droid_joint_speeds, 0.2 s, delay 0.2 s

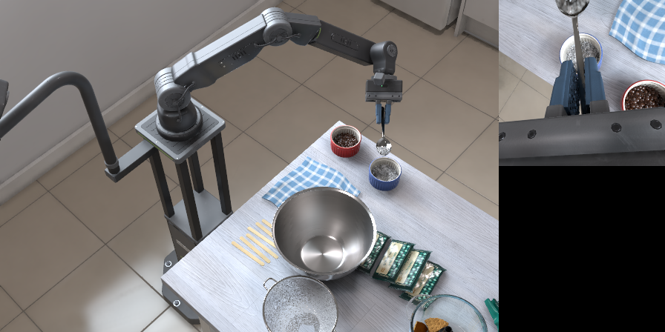R joints -57 59 68 -52 81 131, 436 359 168, 52 -63 -58, -78 -62 -2, 10. Camera 1094 -723 1555, -46 41 -79, 72 69 -6

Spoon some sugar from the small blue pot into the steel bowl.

[0.22, -0.32, 0.68, -0.26, -0.23, 0.24, 0.94]
